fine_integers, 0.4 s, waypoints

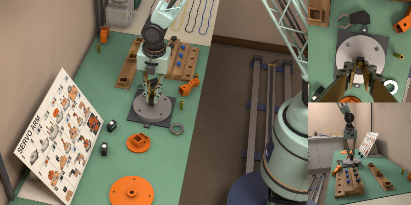R 652 -23 83, 0 1 -100, -100 0 0, 19. Base. Camera 419 1253 1339, 12 -70 -71, -98 -21 4
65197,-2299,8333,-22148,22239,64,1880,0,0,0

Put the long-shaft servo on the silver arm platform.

65031,-2150,8093,-22154,22225,50,923,1,0,0
